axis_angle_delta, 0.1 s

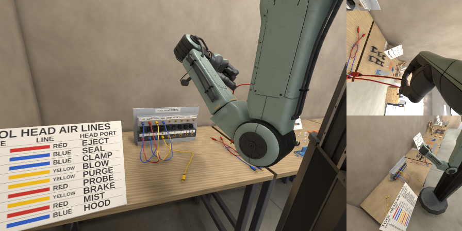R 154 -286 409, -81 -22 -55, 16 -97 16, 0, tips 22 46 129, 25 62 131, 9 54 76, -13 52 67. Base. Camera 104 386 491, 41 -85 -32, -89 -45 6

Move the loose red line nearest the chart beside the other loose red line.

position: -0.2 -0.3 -5.1; rotation: 0.88 -0.41 0.25 12.1; thumb: 0.1 0.8 -0.4; index: 0.1 -0.7 -0.5; middle: 0.0 0.0 0.0; ring: 0.0 0.0 0.1
